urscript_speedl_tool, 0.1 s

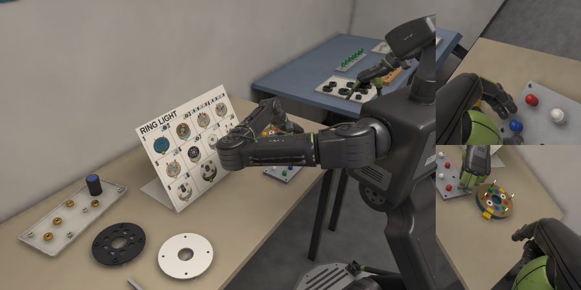R 555 575 1177, -1 100 -1, -98 -1 22, 72, tips 15 -12 123, 15 105 124, 7 44 75, -10 40 66, -21 39 60. L 272 735 1069, 0 100 0, -92 0 -38, 27, tips 15 -26 125, 24 -68 125, 6 -68 126, -10 -40 66, -21 -39 60. Base. Camera 1614, -1 55 83, 100 2 0

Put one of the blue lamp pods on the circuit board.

speedl(in_tool([0.000, 0.000, 0.000, 0.00, 0.00, 0.00]), a=5) # right
rq_move(65) # right
set_thumb([0.000, 0.000, 0.000]) # right
set_index([0.000, 0.000, 0.000]) # right
set_middle([0.000, 0.000, 0.000]) # right
set_ring([0.000, 0.000, 0.000]) # right
set_little([0.000, 0.000, 0.000]) # right
speedl(in_tool([0.002, -0.004, 0.029, 0.00, 0.00, 0.00]), a=5) # left
rq_move(182) # left
set_thumb([0.000, 0.000, 0.000]) # left
set_index([0.000, 0.000, 0.000]) # left
set_middle([0.000, 0.000, 0.000]) # left
set_ring([0.000, 0.000, 0.000]) # left
set_little([0.000, 0.000, 0.000]) # left
set_base([0.000, 0.000, 0.00])
